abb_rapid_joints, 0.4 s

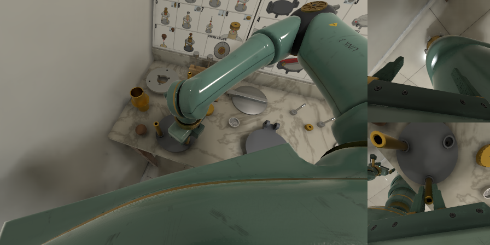R joints 89 25 -105 133 102 -98 104, 284 -69 911, 0 0 -100, 59 -81 0, 16. L joints -14 14 -27 63 15 -45 39, 118 235 468, 0 0 -100, 0 -100 0, 110. Torso joints 336. Base. Head -15 64. Camera 126 -16 1351, 42 -11 -90, -26 -97 0
T_ROB_R: MoveAbsJ [89.5,24.5,-105.0,132.5,102.3,-97.7,103.7], vmax, fine, tool0;
T_ROB_R: g_MoveTo 16.5;
T_ROB_L: MoveAbsJ [-13.7,14.0,-27.2,62.9,15.4,-44.6,39.0], vmax, fine, tool0;
T_ROB_L: g_MoveTo 110.0;
Set_torso [336.5];
Set_base [0.0,0.0,0.0];
Set_head [-14.9,63.9];

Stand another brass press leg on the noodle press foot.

T_ROB_R: MoveAbsJ [88.0,24.6,-104.4,132.0,101.8,-98.7,103.6], vmax, fine, tool0;
T_ROB_R: g_MoveTo 9.6;
T_ROB_L: MoveAbsJ [-13.8,14.1,-27.2,63.1,15.4,-44.7,39.0], vmax, fine, tool0;
Set_base [0.2,-0.1,0.0];
Set_head [-14.9,63.8];
